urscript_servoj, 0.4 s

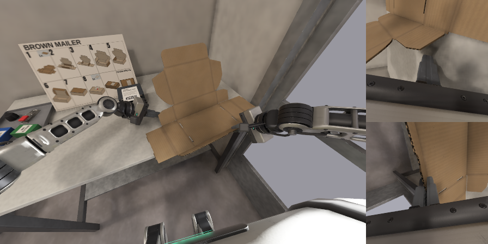R joints 53 90 -78 136 -134 45 -45, 378 -291 891, 55 17 -82, 78 24 58, 3. L joints 58 32 -71 78 105 -41 38, 543 14 875, 22 -80 -56, -15 54 -83, 0. Torso joints 406. Base. Head -12 48. Camera 117 -16 1278, 66 -14 -74, -21 -98 0
servoj([0.9276, 1.5669, -1.3558, 2.3717, -2.3315, 0.7921, -0.7798]) # right
rq_move(249) # right
servoj([1.0110, 0.5532, -1.2434, 1.3635, 1.8239, -0.7232, 0.6603]) # left
rq_move(255) # left
set_torso([0.406])
set_base([0.000, 0.000, 0.0000])
set_head([-0.2099, 0.8365])

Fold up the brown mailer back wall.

servoj([0.9676, 1.5075, -1.3175, 2.3333, -2.1828, 0.9199, -0.8673]) # right
rq_move(254) # right
servoj([1.0050, 0.5294, -1.2223, 1.3315, 1.8741, -0.7355, 0.5988]) # left
set_base([0.000, 0.000, 0.0002])
